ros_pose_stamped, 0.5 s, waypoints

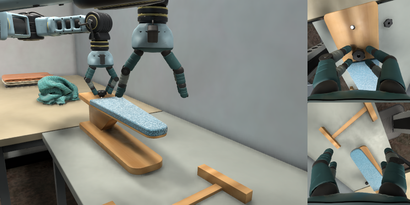R 444 -77 1010, 0 0 -100, -95 33 0, 112, tips 18 -66 131, 19 66 131, -19 66 131, -19 -66 131. L 392 290 941, 0 0 -100, 100 1 0, 32, tips 19 24 131, 19 -24 131, -19 -24 131, -19 24 131. Base. Camera 270 -561 1115, 34 91 -25, 94 -34 1
right_pose: {position: {x: 0.4441, y: -0.0769, z: 1.0099}, orientation: {x: 0.580, y: -0.815, z: -0.001, w: 0.001}}
right_gripper: {position: 0.1117}
right_thumb: {thumb_x: 0.0185, thumb_y: -0.0660, thumb_z: 0.1308}
right_index: {index_x: 0.0186, index_y: 0.0665, index_z: 0.1314}
right_middle: {middle_x: -0.0186, middle_y: 0.0656, middle_z: 0.1309}
right_ring: {ring_x: -0.0186, ring_y: -0.0660, ring_z: 0.1314}
left_pose: {position: {x: 0.3917, y: 0.2898, z: 0.9408}, orientation: {x: 0.705, y: 0.710, z: 0.000, w: 0.000}}
left_gripper: {position: 0.0315}
left_thumb: {thumb_x: 0.0185, thumb_y: 0.0236, thumb_z: 0.1313}
left_index: {index_x: 0.0186, index_y: -0.0241, index_z: 0.1313}
left_middle: {middle_x: -0.0186, middle_y: -0.0239, middle_z: 0.1312}
left_ring: {ring_x: -0.0186, ring_y: 0.0242, ring_z: 0.1309}
base: {forward: 0.0000, left: 0.0000, turn_left: 0.000}

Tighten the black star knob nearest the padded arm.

right_pose: {position: {x: 0.4442, y: -0.0768, z: 1.0099}, orientation: {x: 0.580, y: -0.814, z: -0.001, w: 0.001}}
right_thumb: {thumb_x: 0.0185, thumb_y: -0.0664, thumb_z: 0.1309}
right_index: {index_x: 0.0186, index_y: 0.0667, index_z: 0.1314}
right_ring: {ring_x: -0.0186, ring_y: -0.0665, ring_z: 0.1313}
left_pose: {position: {x: 0.3916, y: 0.2899, z: 0.9409}, orientation: {x: 0.163, y: 0.987, z: 0.000, w: 0.000}}
left_gripper: {position: 0.0313}
left_index: {index_x: 0.0186, index_y: -0.0242, index_z: 0.1312}
left_middle: {middle_x: -0.0186, middle_y: -0.0233, middle_z: 0.1317}
left_ring: {ring_x: -0.0186, ring_y: 0.0245, ring_z: 0.1311}
